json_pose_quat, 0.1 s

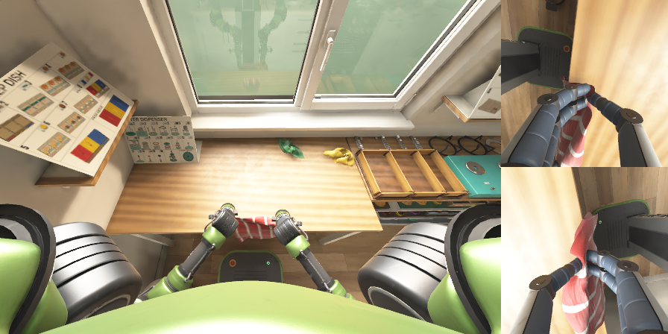R 287 -140 847, -2 0 -100, -99 11 2, 1, tips 0 -8 145, 12 8 146, -12 10 146. L 312 98 858, -2 0 -100, 100 10 -2, 0, tips 0 11 145, 12 -1 145, -12 0 146. Base. Head 0 58. Camera 99 0 1708, 53 0 -85, 0 -100 0
{"right": {"position": [0.287, -0.140, 0.847], "rotation": [0.006, 0.666, -0.746, -0.006], "gripper": 0.001, "thumb": [0.000, -0.008, 0.145], "index": [0.012, 0.008, 0.146], "middle": [-0.012, 0.010, 0.146]}, "left": {"position": [0.312, 0.098, 0.858], "rotation": [0.006, -0.672, -0.741, 0.009], "gripper": 0.000, "thumb": [0.000, 0.011, 0.145], "index": [0.012, -0.001, 0.145], "middle": [-0.012, 0.000, 0.146]}, "base": [0.000, 0.000, 0.000], "head": [-0.001, 1.013]}

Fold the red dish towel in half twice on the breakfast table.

{"right": {"position": [0.317, -0.141, 0.842], "rotation": [0.006, 0.666, -0.746, -0.005], "gripper": 0.000, "thumb": [0.000, 0.021, 0.127], "index": [0.012, -0.015, 0.134], "middle": [-0.012, -0.012, 0.135]}, "left": {"position": [0.345, 0.099, 0.850], "rotation": [0.006, -0.671, -0.741, 0.007], "thumb": [0.000, -0.016, 0.128], "index": [0.012, 0.020, 0.134], "middle": [-0.012, 0.023, 0.133]}}
